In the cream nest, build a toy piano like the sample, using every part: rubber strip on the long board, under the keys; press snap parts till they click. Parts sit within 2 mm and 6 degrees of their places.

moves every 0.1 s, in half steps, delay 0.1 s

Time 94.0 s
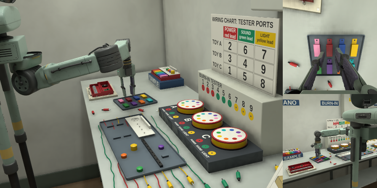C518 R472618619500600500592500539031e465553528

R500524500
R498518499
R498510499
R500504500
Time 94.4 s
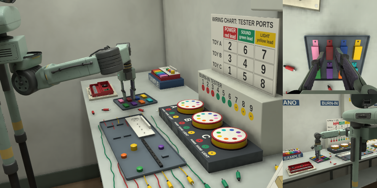C518 R472621619500600500592500539031e466554528

hold
R500500500500500500486
R499500502
hold
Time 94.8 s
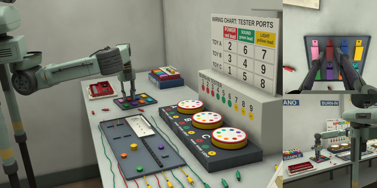C518 R472622619500600500592500539024e466555528

hold
hold
hold
R500500500500500500495
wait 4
R500484500
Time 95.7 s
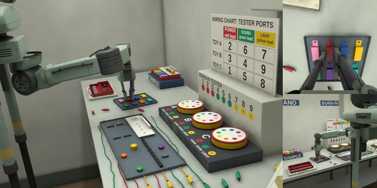C518 R472622619500600500592500539021e466555529

R500468500
R501454498
R501456498
R500470500
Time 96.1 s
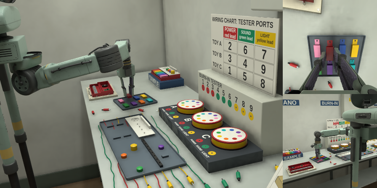C518 R472614619500600500592499539021e465551528

hold
R500500500
hold
R499498502
R496494507500504500500
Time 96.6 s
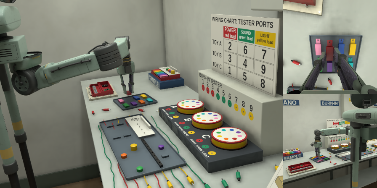C518 R472612619500600500592500538021e465550528

R486488517500512500500
R466490540500528500500e505494539
R444494566500546500500
R426500585500562500500
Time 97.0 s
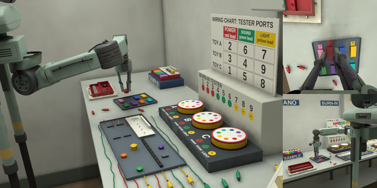C518 R465610626500600500598500520021e465548536

R416500598500572500500
R408500605500576500500
R409500608502578501500
R409500608502578501500
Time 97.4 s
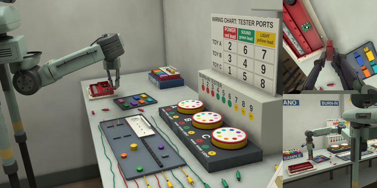C518 R445611650500600499592500461021e464544559

R407500606503578499500
R408500605501578498500
R408500605503578499500
R412500603503576499500
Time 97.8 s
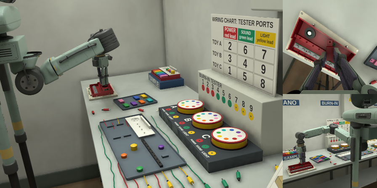C518 R426611672500600500559500419021e455541584

R419500595503570499500
R436500575502556501500
R457500550502538501500
R481506525500520500500
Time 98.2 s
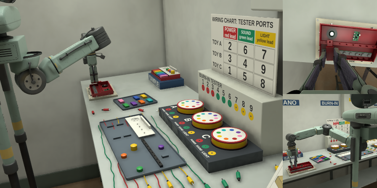C518 R414611685500600500529500404021e444541600

R493510510500508500500
hold
R501504498
hold
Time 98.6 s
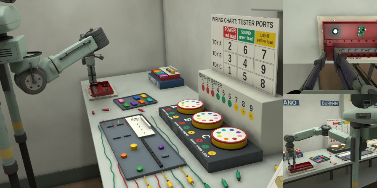C518 R413612686500600500525500403021e443542601

hold
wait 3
R499504502
R499508502
R500512500
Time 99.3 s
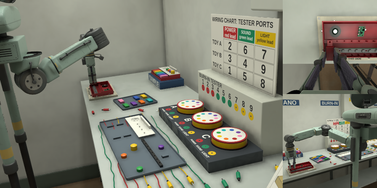C518 R413613686500600500525500403021e443542602

R500514500
R500516500
R500514500
R500508500
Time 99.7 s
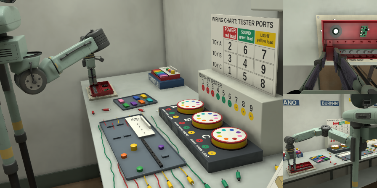C518 R413616686500600500525500403021e443543602

R500506500
hold
hold
R500502500500500500515
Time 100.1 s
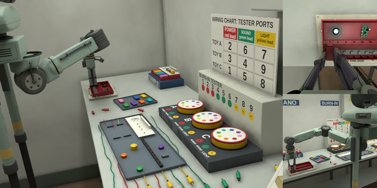C518 R413616686500600500525500403021e443543602

R500500500500500500506
hold
hold
hold
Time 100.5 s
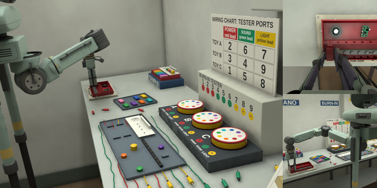C518 R413616686500600500525500403027e443543602

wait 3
R498488499
R498478499500500500503
R502478497500498500500
R509488489500492500500
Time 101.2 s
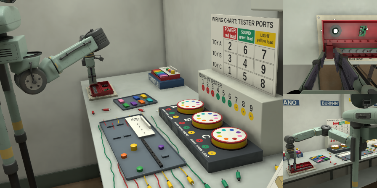C518 R413613686500600500526500403031e443542601

R524496468500478500500
R539500442500460500500
R557500415500442500500
R569500400499432502500
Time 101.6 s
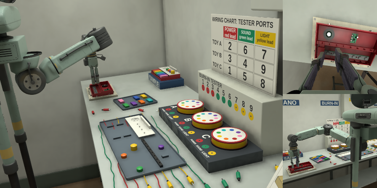C518 R423612672501600501555500417031e451541590

R575500391499426502500
R577500388499422502500
R576500387498422499500
R577500385498422499500
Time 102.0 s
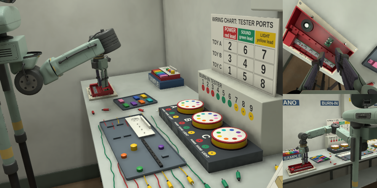C518 R436612652500600501588500452031e462542565

R573500390497424501500
R578502386497422501500
R576502390497424501500
R573500395498428499500
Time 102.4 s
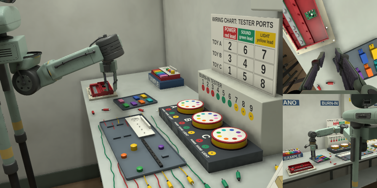C518 R452612629500600501600500504030e465546540

R558502414497440501500
R544506433499454502500e493524431
R526514462499472502500e497522464
R511520483498488499500e500514486
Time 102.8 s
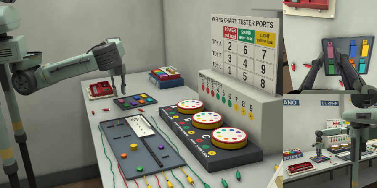C518 R462614615499600501592500538031e464550524

R502514497498496499500e502510497
R500506500e502504501
hold
hold
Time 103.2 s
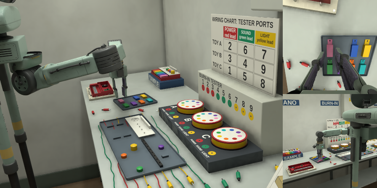C518 R462615615500600500592500539031e464551524

hold
R502510501
R503520499
R500526500
R498524499
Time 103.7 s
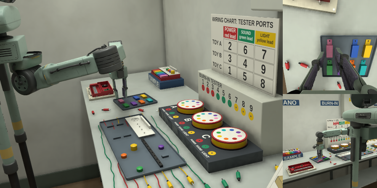C518 R462618615500600500592500539031e464553524

R500520500
R500512500
R500506500
hold
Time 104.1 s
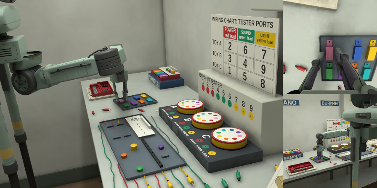C518 R462622615500600500592500539031e465554524

hold
R500500500500500500487
hold
hold
hold
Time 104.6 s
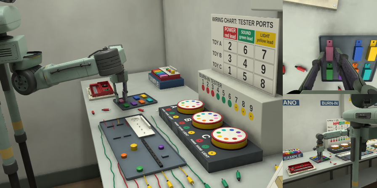C518 R462622615500600500592500539022e465554524

hold
hold
R500500500500500500495
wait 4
R500482500
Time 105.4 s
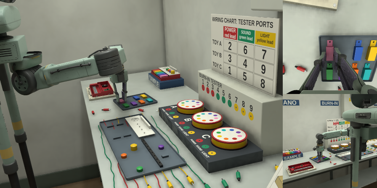C518 R462622615500600500592500539021e465554524

R500466500
R500454500
R500456500
R500470500
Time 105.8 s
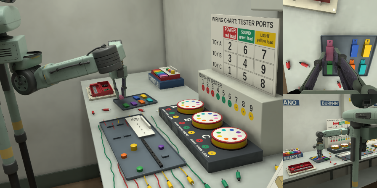C518 R462613615500600500592500539021e464550524

R500490500
hold
hold
R496494502500504500500
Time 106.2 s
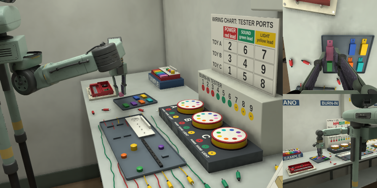C518 R462612615500600500592500539021e464550524

R489488509500512500500
R473490523500534500500
R457496536500556500500
R442500548500574500500
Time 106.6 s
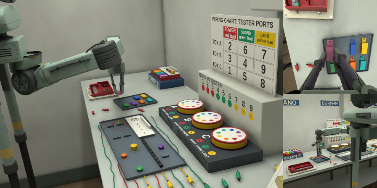C518 R457611619500600500598500517021e464547529

R433500557500586500500
R429500559500592500500
R429500559500592500500e500488572
R429500559502592501500e503504572
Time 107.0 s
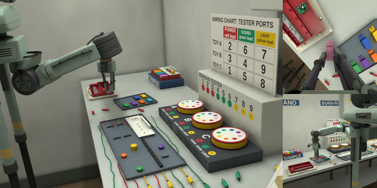C518 R441611632500600499586500449021e464541543

R427500559502594501500e496494574
R431498557500592500500e497504577
R438500550500582500500e495514572
R451500542502566501500
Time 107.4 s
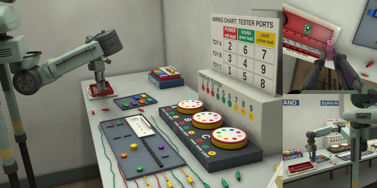C518 R429610642500600500546500411021e463542559

R468502527501544498500
R484504513500524500500
R494510506
R499508502502502501500
